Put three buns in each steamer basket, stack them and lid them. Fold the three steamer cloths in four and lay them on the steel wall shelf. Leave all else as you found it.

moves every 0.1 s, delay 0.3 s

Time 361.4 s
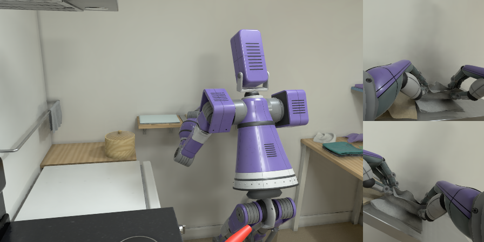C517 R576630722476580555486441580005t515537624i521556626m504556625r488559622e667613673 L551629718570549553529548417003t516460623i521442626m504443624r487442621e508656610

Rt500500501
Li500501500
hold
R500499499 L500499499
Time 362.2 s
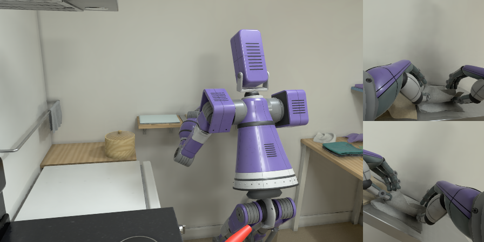C517 R576629721476580555486441580024t515527625i521567625m504566625r488567622e667613673 L551628717570549552529548417025t515473624i521434625m504433625r487433621e508656610

R503492486 L498495486t500501500m500499500
R504490485t500499500i500501500m500501500 L497492483
R505488484t500500499i499500500m500500501 L496490482r500499500
R505485485t500499500i500501500m500501500r500501500 L495487482
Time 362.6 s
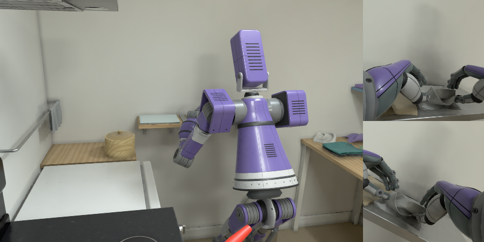C517 R577627717476580555486441580025t515527625i521567625m504566625r488567622e668612673 L551627713570549553529548417025t515473624i521433625m504433625r487433621e507657608

R506483487r499500500 L496486485i500499500
R507481489t500499500i500501500m500501500r500501500 L495484487
R508480489e505487500 L495483488t500501500m500499500r500499500
R508480491t500499500i500501500m500501500e505486500 L495482488
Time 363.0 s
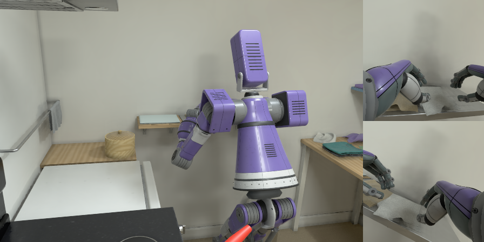C517 R579622711476580555486441580026t515526624i521567625m504567625r488568622e669610673 L549622706570549553529548417027t515474624i521433625m504432625r487432621e505657604

R508480492e505487500 L495482487i500499500
R508481492t500499500i500501500m500501500r500501500e505489500 L495483487t500501500
R507483493e504490499 L495482487
R504488496e502493500 L496487491
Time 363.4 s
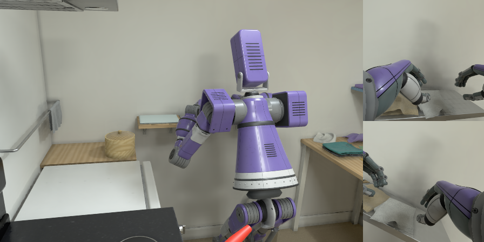C517 R583614707476580555486441580028t515526624i521568625m504568625r488569622e671605673 L548615701570549553529548417028t515475624i521432625m504431625r487431621e502655603

L498494496
hold
hold
R500500500 L500500501500500501500t500501500i500499500m500499500r500499500
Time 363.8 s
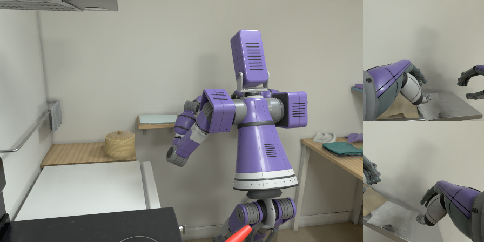C517 R585608705476580555486441580029t515525624i521569625m504569625r488570622e673601673 L546609696570549553529548417029t515475624i521431625m504431625r487431621e499653603

R501497503501501500500t500499500m500501500 L499496503500499501500
R501493508i500501500r500501500 L499491505500498501500t500502500i500498500m500498500r500498500
R502488514502501499500 L499485509499497501500i500499500
R502484518503501498500t500499500i500501500m500501500r500501500 L499479512499495502500t500503500i500498500m500497500r500497500
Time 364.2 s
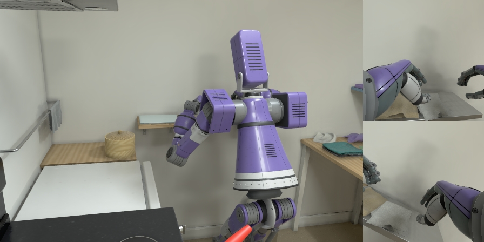C517 R585608705476580555486441580029t515525624i521569625m504569625r488570622e673601673 L546609696569549553528548417030t515476624i521431625m504431625r487430622e498653604

R503479523504501498500i500501500 L498472515499494503500
R503475527505501498500t501498500i500501500m500501500r500501500 L497468517499493504500t500503500i500497500m500497500r500497500
R504474528505501498500e500487501 L497467519499492504500
R504474528505502498500i500501500m500501500r500501500e499487501 L497466519499492504500t500503500i500497500m500498500r500498500
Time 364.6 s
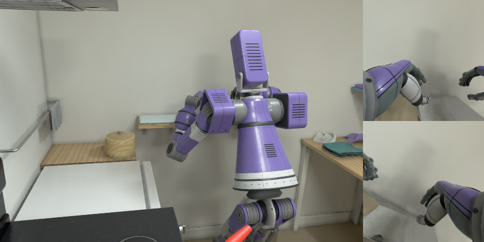C517 R586602711479579558486439578031t514524624i521570625m504570625r488571622e673599673 L545602700565551556532548418035t515478624i521429625m504428625r487428622e499650611

R504474528505502498500t500499500r500501500e498489502 L497467519499492503500m500498500r500498500
R503475528506501498500i500501500m500501500r500501500e496491503 L496467518500493503500t500503500i500497500m500497500r500497500
R503479524505501498500e496493503 L497472516499494503500
R503480520504501499500e496493502 L498474513500494503500
